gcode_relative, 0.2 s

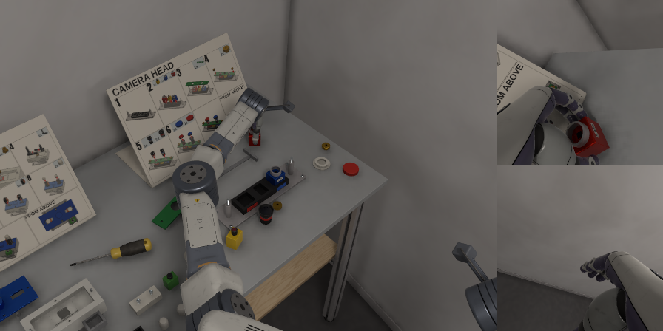R 519 42 274, 0 0 -100, 100 0 0, 96, tips 15 -12 123, 21 106 124, 4 106 125, -13 107 122, -28 104 102. L 353 904 38, 0 0 -100, -25 -97 0, 49, tips 15 -14 125, 24 -78 126, 6 -78 125, -10 -40 66, -21 -39 59. Base. Camera -17 -206 1097, 21 67 -72, 95 -30 0

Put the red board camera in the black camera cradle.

T2 G91 G1 X-0.3 Y0.2 Z-0.3 A0.0 B0.0 C0.0 S40.1
T2 M100 (thumb) 0.1 -2.4 0.0
T2 M100 (index) 0.0 4.1 0.0
T2 M100 (middle) 0.0 3.2 0.0
